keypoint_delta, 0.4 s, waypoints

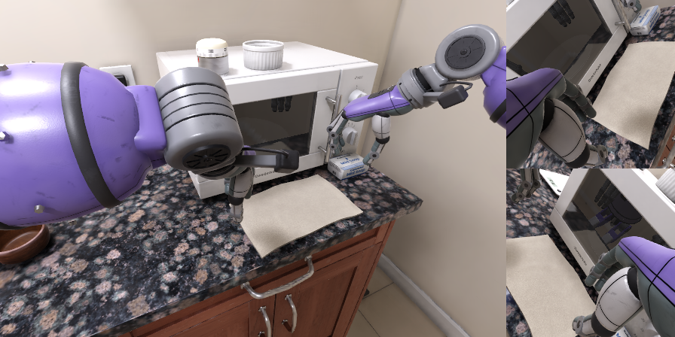R 193 262 438, -4 100 4, -83 -6 55, 44, tips 15 18 125, 21 76 125, 4 77 125, -13 77 121. L -20 287 321, 0 100 3, -14 3 -99, 41, tips 15 -21 124, 21 -75 125, 4 -78 125, -12 -77 122. Camera 411, 0 56 83, 100 0 0

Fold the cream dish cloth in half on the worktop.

R506560507504497500506503485t500500500i500499500m500498500r500500500 L531545520493500492505502499t500503500i500499500m500502500r500501500
